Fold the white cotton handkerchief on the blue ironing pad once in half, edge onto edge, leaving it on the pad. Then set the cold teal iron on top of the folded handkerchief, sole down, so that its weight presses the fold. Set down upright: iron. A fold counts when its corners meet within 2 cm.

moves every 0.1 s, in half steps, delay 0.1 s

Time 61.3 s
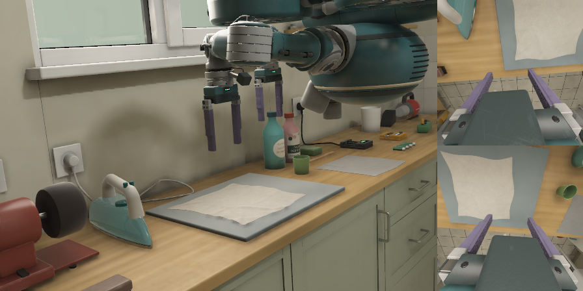C511 R536549596500600500568500574080e579502629 L501554525500600500568500574080e516496472

hold
R500502500 L500502500
Re501496502 Le500488500
Re501490502 Le500478500
Re504486503 Le500470500
Re503486501 L500500500e498470501
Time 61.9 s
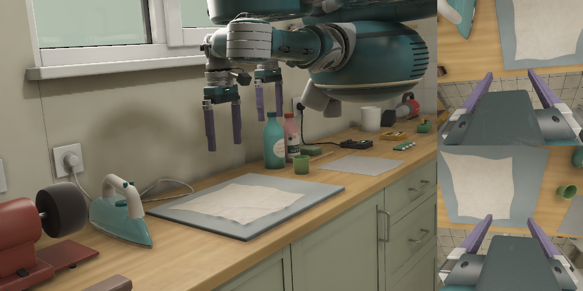C511 R536549596500600500568500574080e579501629 L501554525500600500568500574080e516494472

R500500500e503486501 Le498474501
R500498500e503492501 L500498500
Re500494500
hold
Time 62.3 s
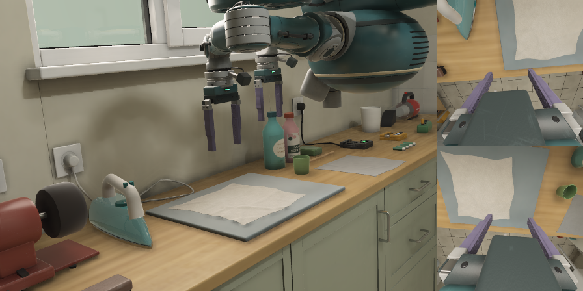C511 R536549596500600500568500574080e579498630 L501554525500600500568500574080e516488472

R500500500
hold
hold
R500510500500492500460 L500508500500508500460
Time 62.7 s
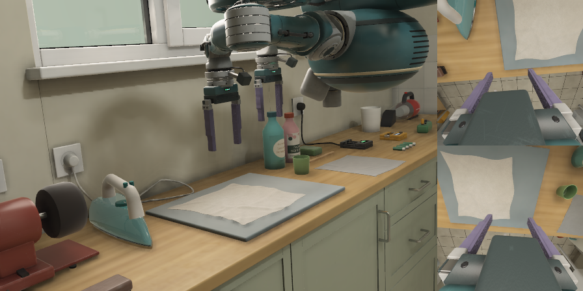C511 R536549596500600500568500574080e579498630 L501554525500600500568500574080e516488472

R500520500500482500460 L501520502500518500460
R500534500500470500460 L501532502500530500460
R500546500500460500460 L501540502500538500500
R502554499500452500460 L501548502500546500500
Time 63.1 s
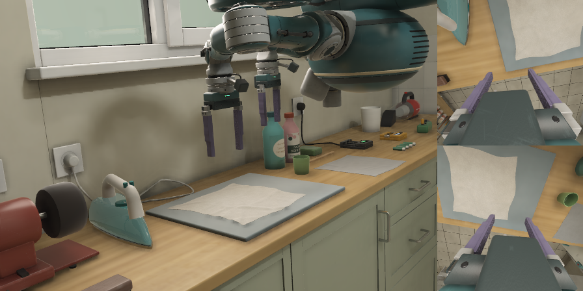C511 R536555596500600500552500585059e580501630 L501560526500600500580500560072e515489473

R504556498500448500463 L501550502500550500460
R504554495500446500500 L502550504500552500460
R504554494500444500500 L502548504501554502468
R505552493501446502500 L501546506501552502500
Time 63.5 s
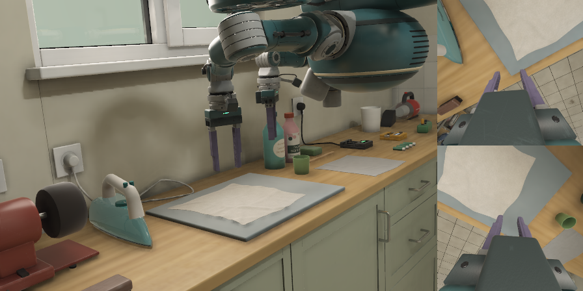C511 R537565595500600500522500598028e580506629 L502569526500600500595500531041e514492474

R506552490500446500500 L501544506500552500500
R508552489500446500500 L503544510500554500500
R509552487500444500500 L503546510500554500500
R512556480498446501500 L506550512500552500500
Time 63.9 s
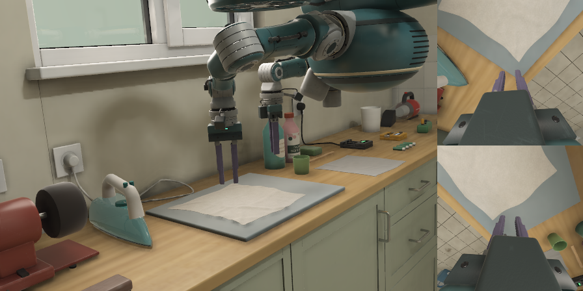C511 R539578593500600500478500598022e581511628 L502580528500600500599500489022e511498478

R514562475498446501500 L508554516500552500500
R519562470500446500500 L509554522501552502500
R521556467501446502500e495518482 L508550525501552502500
R521546467501452502500 L510542524500546500500
